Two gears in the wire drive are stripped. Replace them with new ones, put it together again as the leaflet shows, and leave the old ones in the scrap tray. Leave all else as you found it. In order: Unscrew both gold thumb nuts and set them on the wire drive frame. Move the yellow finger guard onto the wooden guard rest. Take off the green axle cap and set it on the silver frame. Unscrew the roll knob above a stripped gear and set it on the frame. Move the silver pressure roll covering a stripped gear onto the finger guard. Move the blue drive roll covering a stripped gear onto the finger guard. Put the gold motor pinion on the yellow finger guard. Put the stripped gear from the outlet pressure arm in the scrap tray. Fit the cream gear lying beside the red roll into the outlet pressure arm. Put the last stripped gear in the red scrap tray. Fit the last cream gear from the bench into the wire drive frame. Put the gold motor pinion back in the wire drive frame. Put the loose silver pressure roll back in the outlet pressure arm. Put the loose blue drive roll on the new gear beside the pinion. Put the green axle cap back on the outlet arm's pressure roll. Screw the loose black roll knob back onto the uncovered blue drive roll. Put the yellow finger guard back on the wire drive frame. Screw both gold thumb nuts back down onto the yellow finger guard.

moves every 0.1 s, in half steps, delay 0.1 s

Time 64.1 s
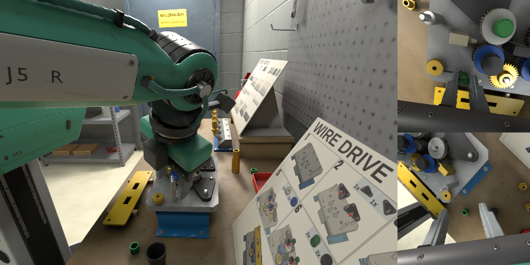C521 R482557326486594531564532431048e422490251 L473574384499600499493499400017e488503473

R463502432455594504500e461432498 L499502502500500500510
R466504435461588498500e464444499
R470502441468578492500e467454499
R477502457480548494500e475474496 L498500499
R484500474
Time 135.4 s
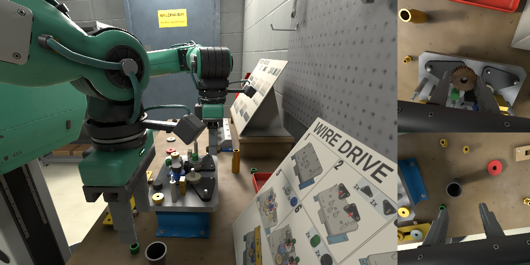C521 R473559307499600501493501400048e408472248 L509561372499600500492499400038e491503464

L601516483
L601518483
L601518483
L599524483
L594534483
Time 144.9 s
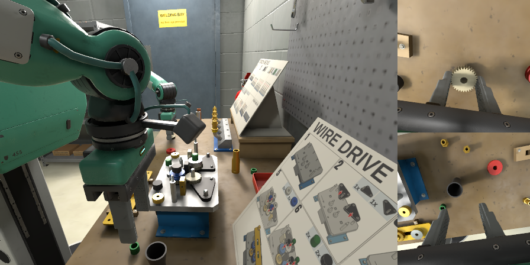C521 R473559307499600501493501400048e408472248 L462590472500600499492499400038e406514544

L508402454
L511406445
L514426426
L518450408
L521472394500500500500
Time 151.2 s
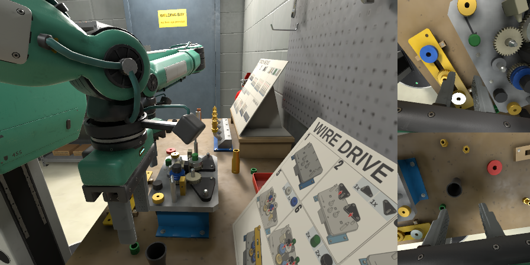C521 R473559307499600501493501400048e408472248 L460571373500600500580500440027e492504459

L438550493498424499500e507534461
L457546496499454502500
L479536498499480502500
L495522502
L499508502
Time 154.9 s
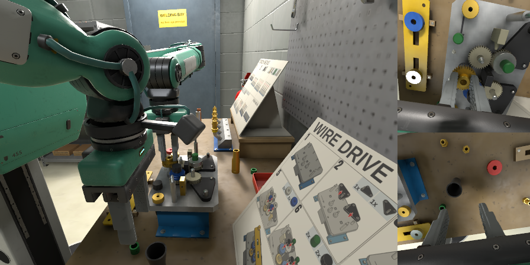C521 R473559307499600501493501400048e408472248 L477565370499600499600500492020e491502461

hold
L497502501
L497508501
L497512501
L497514501
L497518501
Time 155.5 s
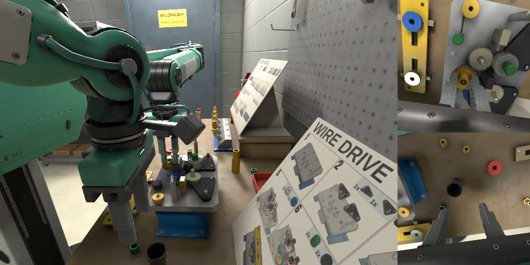C521 R473559307499600501493501400048e408472248 L477567370499600499600500492020e491503460

L499522502
L499520502
L497512501
L497504501
hold
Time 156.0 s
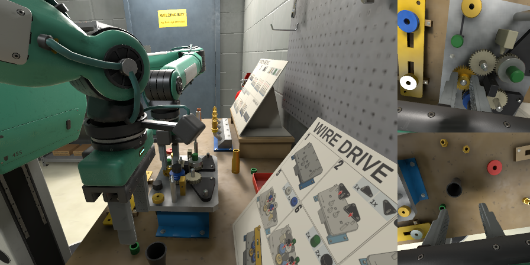C521 R473559307499600501493501400048e408472248 L477571370500600499600500492020e492506460

hold
L499502502500500500510
L499502502500500500508
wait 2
L497490501
L497476501
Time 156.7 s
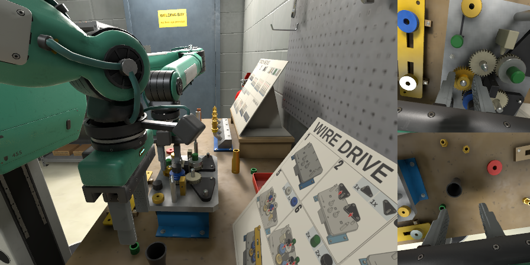C521 R473559307499600501493501400048e408472248 L477572370499600499600501492028e492506460

L497460501
L496448500
L481458493500516500500
L456484480500544500500e503488468
L439512471500572500522
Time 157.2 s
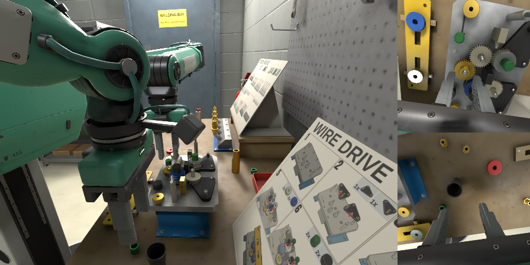C521 R473559307499600501493501400048e408472248 L476563369500600499599500488028e491502460

L432526467500592500500
L432536467500602500500
L434540470500604500500
L436544471500606500500
L440548473500606500500e499526441
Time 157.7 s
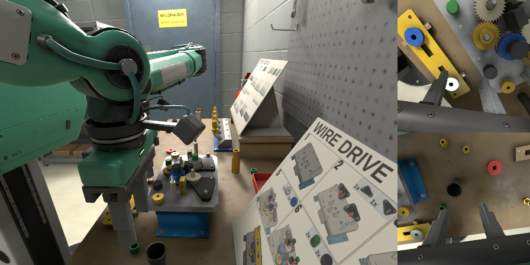C521 R473559307499600501493501400048e408472248 L459570361500600500560500420050e493506446

L445552476500592500500
L454552481498566499500
L468544488498538499500
L484534496500516500500
L496520500500504500500
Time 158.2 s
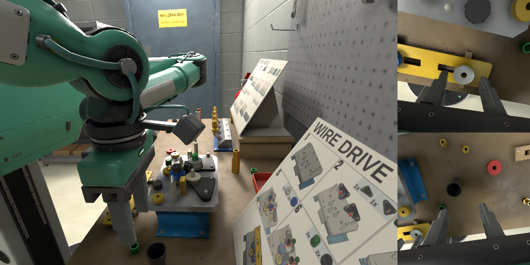C521 R472559307499600501493501400048e408473248 L447583355500600500495500400050e492513433

L499510502
L501504503
hold
hold
hold
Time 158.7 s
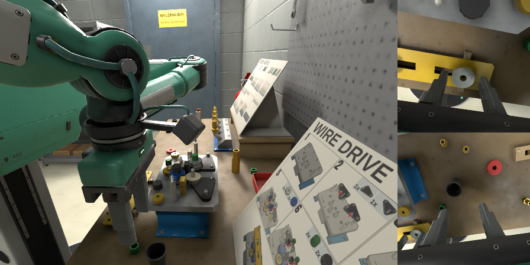C521 R472559307499600501493501400048e408473248 L447586354500600500493500400050e492515432

L497508501
L496518503
L496520503
L499514502
L499508502
L499502502
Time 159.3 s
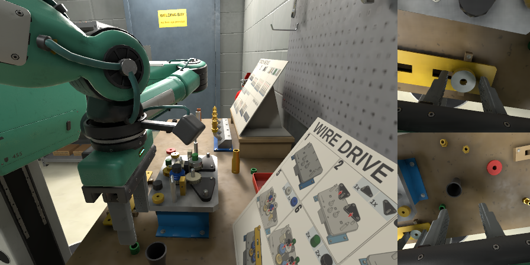C521 R473559307499600501493501400048e408473248 L446590354500600500493500400050e492518432

hold
L499498502500500500460
L499498502500500500460
L499498502500500500460
hold
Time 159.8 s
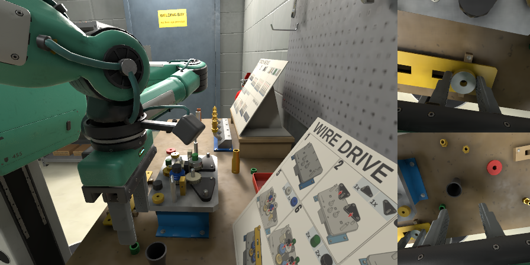C521 R472559307499600501493501400048e408473248 L446590354500600500493500400038e492518432

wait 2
L501482503
L510462503
L533438506
L556422509
L571412510
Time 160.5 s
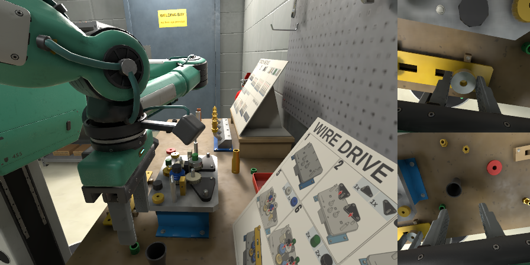C521 R472559307499600501493501400048e408473248 L450583355500600500493500400038e493514434

L578414511
L584422512500500500500
L590432513e498466544
L601452514e498476539
L607474515
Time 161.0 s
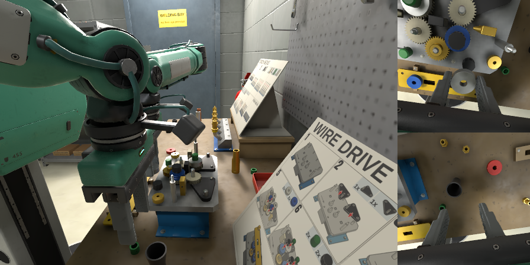C521 R473559307499600501493501400048e408473248 L471563357499600499493499400038e492503446

L596498514
L579510509
L546520506
L514522503
L499516502
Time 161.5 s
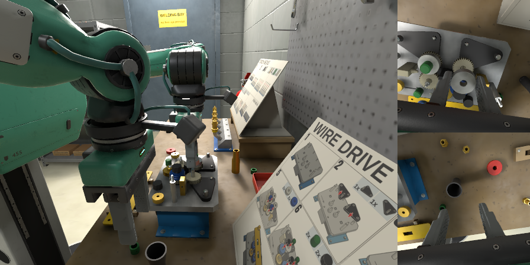C521 R473559307499600501493501400048e408472248 L493562360499600499493499400038e492503452

L497506501
L497500501
hold
hold
L497502501
L497508501
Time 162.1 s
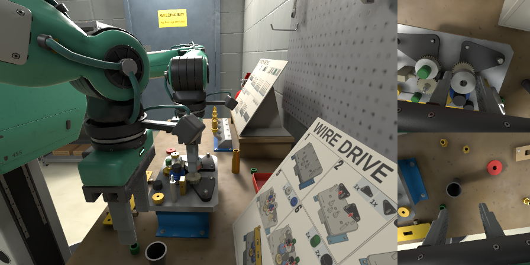C521 R473559307499600501493501400048e408472248 L493565360500600499493499400038e492505452

L496512503
L496516503
L497520501
L497520501
L499516502
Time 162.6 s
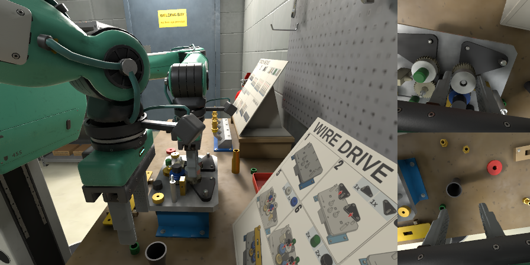C521 R473559307499600501493501400048e408472248 L493569360500600499493499400038e493507452

L499510502
L499504502
hold
hold
L497500501500500500511
hold
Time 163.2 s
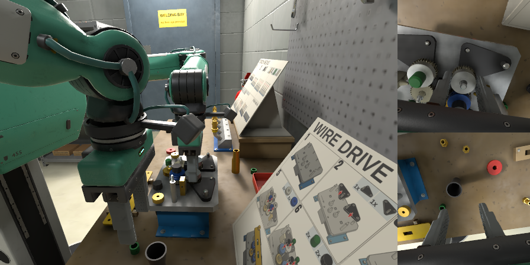C521 R472559307499600501493501400048e408472248 L493571360500600499493499400038e493508452

hold
hold
L499490502
L499478502
L498462504
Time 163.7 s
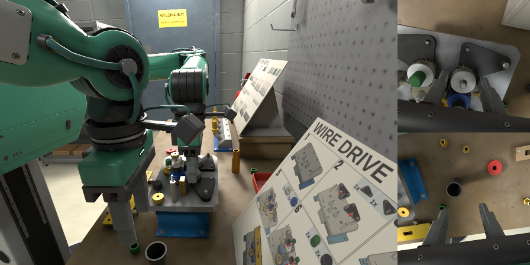C521 R473559307499600501493501400048e408472248 L493570360500600500493500400049e493508452

L495448504
L480450512
L454464528e496480525
L430488545e495488536
L418504554e494496542
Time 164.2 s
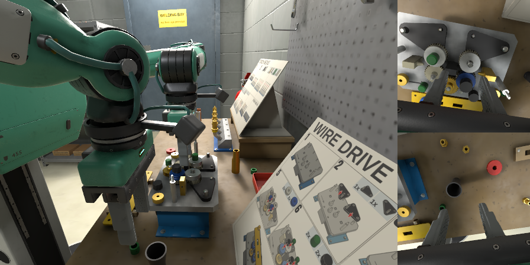C521 R473559307499600501493501400048e408472248 L487560364500600499493499400049e492503455

L415520555e495508540
L419536553e496518534
L422546550e497524528
L422552550e497528523
L423552548
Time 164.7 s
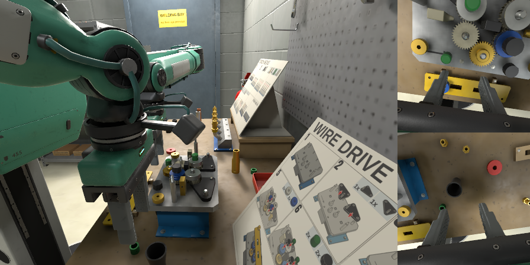C521 R473559307499600501493501400048e408472248 L466569377500600499493499400049e491504464

L424552546
L432552544
L446550535
L464542522
L484530510
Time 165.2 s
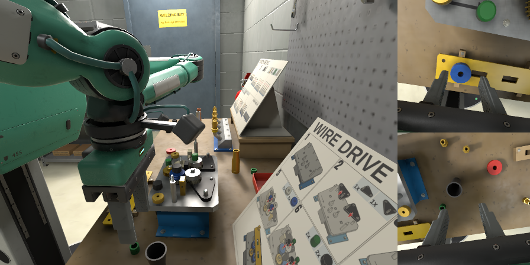C521 R472559307499600501493501400048e408472248 L449582387500600500493499400049e490513468

L494520503
L499508502
L499502502
L500500500
hold
hold
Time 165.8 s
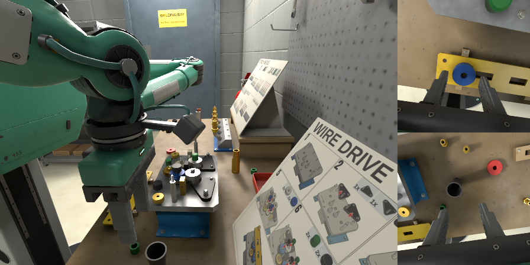C521 R473559307499600501493501400048e408472248 L448586388500600500493500400049e490517468

hold
L497510501
L496520503
L497520501
L499514502
hold
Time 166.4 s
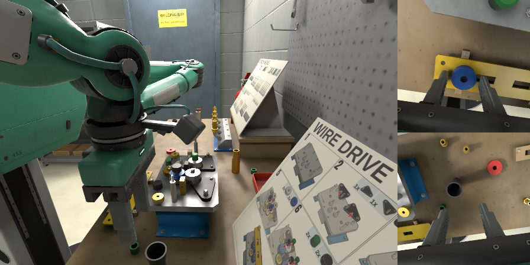C521 R473559307499600501493501400048e408472248 L448590388500600500493500400049e490519468

L499502502
hold
L497500501500500500460
L497498501500500500460
L497498501500500500461
